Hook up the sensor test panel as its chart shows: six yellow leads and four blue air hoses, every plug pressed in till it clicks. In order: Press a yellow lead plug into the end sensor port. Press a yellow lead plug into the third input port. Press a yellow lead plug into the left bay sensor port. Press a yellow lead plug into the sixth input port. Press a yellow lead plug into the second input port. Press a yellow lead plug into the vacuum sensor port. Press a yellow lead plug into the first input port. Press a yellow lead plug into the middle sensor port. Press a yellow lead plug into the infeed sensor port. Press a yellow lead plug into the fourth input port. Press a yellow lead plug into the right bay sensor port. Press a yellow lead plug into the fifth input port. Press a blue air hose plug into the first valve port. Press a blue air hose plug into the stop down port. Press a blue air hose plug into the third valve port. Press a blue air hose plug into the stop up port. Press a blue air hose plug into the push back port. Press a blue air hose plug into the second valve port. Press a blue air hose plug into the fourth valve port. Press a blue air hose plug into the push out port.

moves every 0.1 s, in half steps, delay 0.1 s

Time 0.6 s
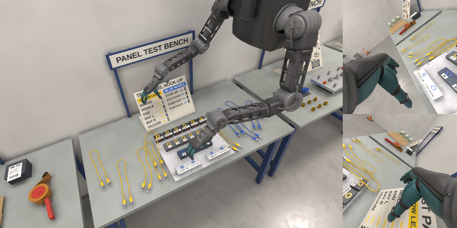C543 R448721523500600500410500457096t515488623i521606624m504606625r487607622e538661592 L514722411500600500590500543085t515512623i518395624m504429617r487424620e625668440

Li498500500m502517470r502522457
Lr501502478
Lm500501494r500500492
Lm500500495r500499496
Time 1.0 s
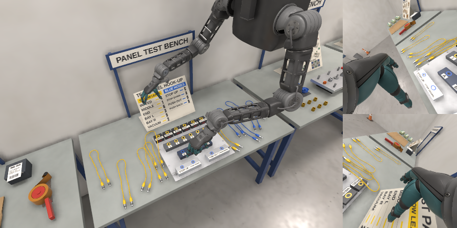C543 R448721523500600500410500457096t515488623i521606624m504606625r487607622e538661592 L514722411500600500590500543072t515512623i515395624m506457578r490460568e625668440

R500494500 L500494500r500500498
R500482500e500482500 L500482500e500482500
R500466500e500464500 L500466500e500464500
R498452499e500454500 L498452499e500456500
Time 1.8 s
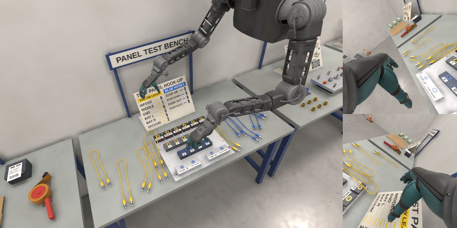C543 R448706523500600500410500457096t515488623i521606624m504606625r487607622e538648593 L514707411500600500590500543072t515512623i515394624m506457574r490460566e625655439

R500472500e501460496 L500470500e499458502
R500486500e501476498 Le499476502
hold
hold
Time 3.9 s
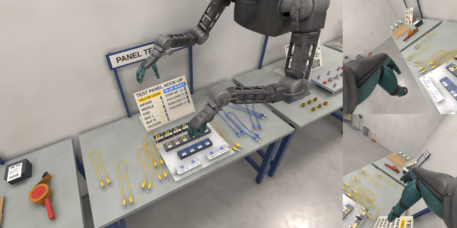C543 R453663502490598485415483450096t515488623i521606624m504606625r487607622e536642590 L514688411500600500590500543026t515482625i515425626m506457574r490460566e625649438

R524402454486490509500 Lt500497500i500506500
R528402456486490509500 Lt500496500
R529400454485490511500 Lt500497499i500505499
R531400455484490510500 Li500501499
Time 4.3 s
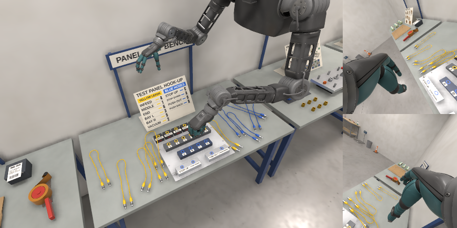C543 R459641492484595474420472447096t515488623i521606624m504606625r487607622e533641586 L514688411500600500590500543016t515476625i516432626m506457574r490460566e625649438

R536402459485488508500 Lt500499500
R540406463485488508500 Li499499500
R543408469484488510500
R545408473484488510500
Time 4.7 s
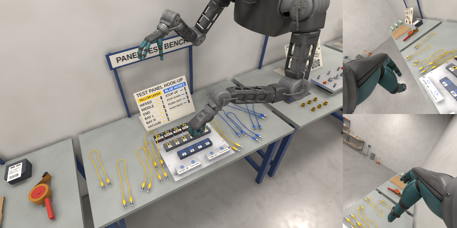C543 R467620483480590462427460444096t515488623i521606624m504606625r487607622e529640581 L514688411500600500590500543014t515474624i515433625m506457574r490460566e625649438

R549408474485488508500
R553406472485488508500
R558408473485488508500
R559410475485486508500
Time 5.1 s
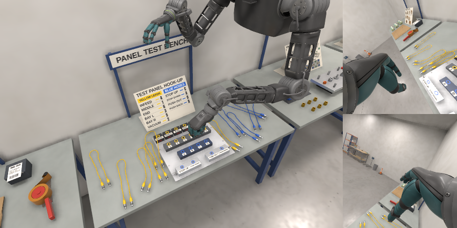C543 R478600477478584450435449443096t515488623i521606624m504606625r487607622e526638575 L514688411500600500590500543014t515474625i515433625m506457574r490460566e625649438

R559414478485486505500
R558414479485488505500
R558412476486490507500e464466468
R558412473486488507500e453454475
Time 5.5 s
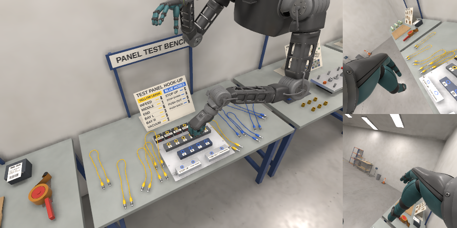C543 R491580472479576439443440444096t515488623i521606624m504606625r487607622e522635566 L514688411500600500590500543014t515474625i515433625m506457574r490460566e625649438

R558414476486488507500e450446478 L499500502
R562416475488490505500e449440477
R562418477489490504500e446428480
R561420479490490505500e457432470
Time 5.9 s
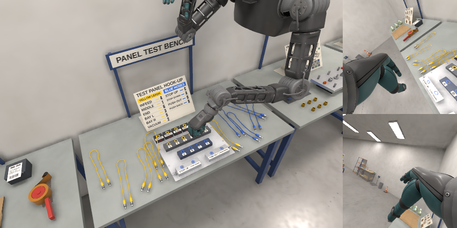C543 R504562466481570431450432446096t515488623i521606624m504606625r487607622e511623561 L514688411500600500590500543014t515474625i515433625m506457574r490460566e625649438

R555430482492492503500e463432473
R546442487493494502500e470440477
R525466493e485466484
R510488498e497490495
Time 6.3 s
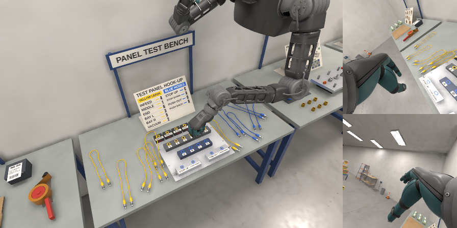C543 R515547462483565426455428447096t515488623i521606624m504606625r487607622e503609555 L514688411500600500590500543014t515474625i515433625m506457574r490460566e625649438

hold
hold
B501500500
B507500497
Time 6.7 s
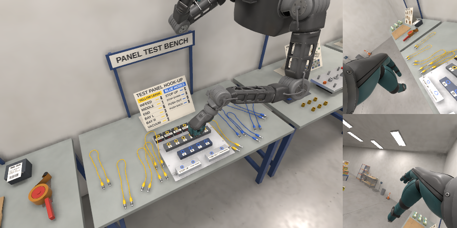C543 R515547462483565426455428447096t515488623i521606624m504606625r487607622e502607555 L514688411500600500590500543014t515474625i515433625m506457574r490460566e625649438

B519500492
R498498499499500502500 B532500486
B544500481
B554501477
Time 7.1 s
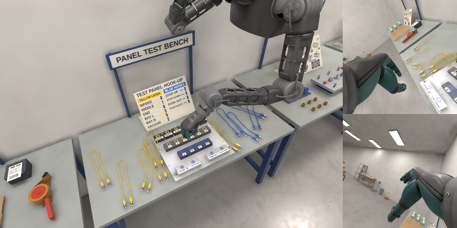C543 R502547461480565426453428449096t515488623i521606624m504606625r487607622e492608554 L499688410500600500592500539014t515474625i515433625m506457574r490460566e610649432

B560503474
B562504473
B561504474
B557505476
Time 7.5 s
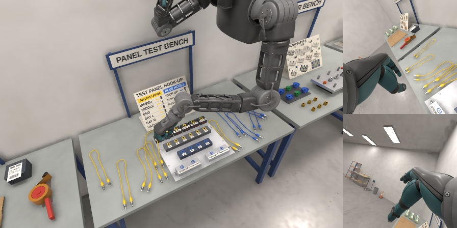C543 R477547457475565428450428453096t515488623i521606624m504606625r487607622e477608551 L470688407500600500594500533014t515474625i515433625m506457574r490460566e587649423

B550506478
B540505482
B529504487
B515503493
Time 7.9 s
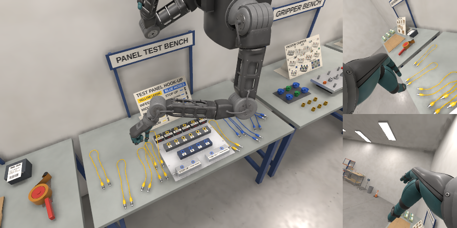C543 R455547455470565430447428456096t515488623i521606624m504606625r487607622e460608549 L445688405500600500596500527014t515474625i515433625m506457574r490460566e561649413

hold
hold
hold
hold
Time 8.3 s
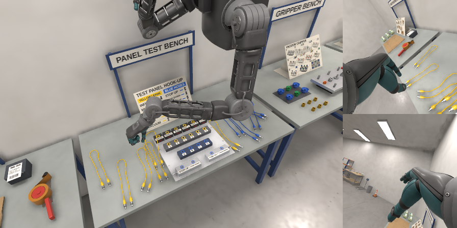C543 R453547455470565430447428456096t515488623i521606624m504606625r487607622e457608548 L443688405500600500597500526014t515474625i515433625m506457574r490460566e557649411

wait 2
R500506500 L500506500
R500516500e500516500 L500516500e500516500
R500526500e498528499 L500528500e500530500
R500536500e498536499 L500536500e500540500
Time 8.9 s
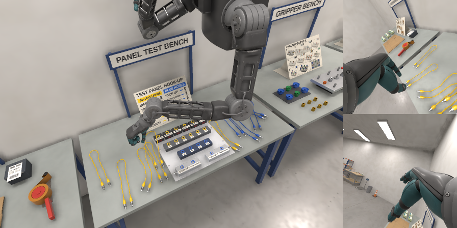C543 R453549455470565430447428456096t515488623i521606624m504606625r487607622e457609548 L443690405500600500597500526014t515474625i515433625m506457574r490460566e557650411

R500544500e502544501 L500542500e500540500
R500554500e506552505 L500552500e502542501
R500548500e503548503 L500550500e502542501
R500542500e500542500 L500542500e500542500
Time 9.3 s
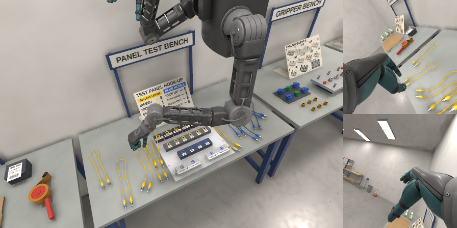C543 R453560455470565430447428456096t515488623i521606624m504606625r487607622e458621549 L443701405500600500597500526014t515474625i515433625m506457574r490460566e557661412

R500540500e498540499 L500540500e500542500
R500542500e500542500 L500542500e500542500
R500542500e500542500 L502542501e500542500
R500542500e500542500 L500542500e500542500
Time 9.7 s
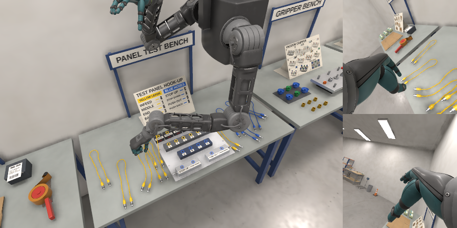C543 R453569455470565430447428456096t515488623i521606624m504606625r487607622e458630549 L443710405500600500597500526014t515474625i515433625m506457574r490460566e557670412

R500540500e500540500 L500540500e500542500
R500540500e500540500 L500540500e500542500
R500542500e500542500 L500542500e500542500
R500542500e500542500 L500542500e500542500
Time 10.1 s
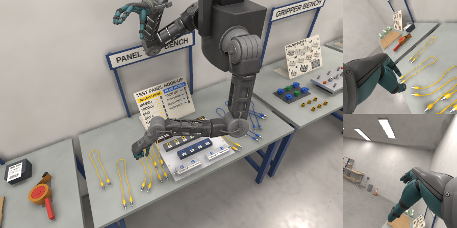C543 R453576455470565430447428456096t515488623i521606624m504606625r487607622e458637549 L443718405500600500597500526014t515474625i515433625m506457574r490460566e557677412

R500540500e500540500 L500540500e500542500
R500542500e500542500 L500540500e500542500
R500542500e500542500 L500542500e500542500
R500540500e498540499 L500540500e500542500
